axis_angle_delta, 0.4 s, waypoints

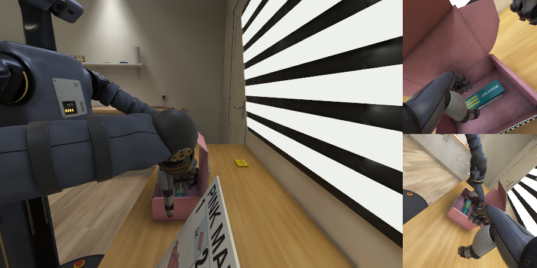R 463 -216 140, -1 16 -99, -6 99 16, 69, tips 15 5 124, 21 88 125, 4 88 125, -12 89 121, -28 91 109. L 460 -3 58, 0 0 -100, -100 -5 0, 50, tips 15 -14 125, 21 -79 126, 4 -79 125, -13 -80 121, -27 -82 110. Base. Camera 523 -605 376, 1 98 -22, 100 -1 2

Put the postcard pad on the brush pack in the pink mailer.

right position: 0.0 0.0 0.0; gripper: 6.9; thumb: 0.0 0.0 0.1; middle: 0.0 0.0 0.0; ring: 0.0 0.0 0.0; little: 0.0 0.0 0.0
left position: -1.3 1.9 5.5; rotation: 0.26 -0.13 0.96 0.9; gripper: 5.1; thumb: 0.0 0.0 0.0; index: 0.0 -0.1 0.0; middle: 0.0 0.0 0.0; ring: 0.0 0.0 0.0; little: -0.1 0.0 0.0
base: 0.0 0.0 0.0
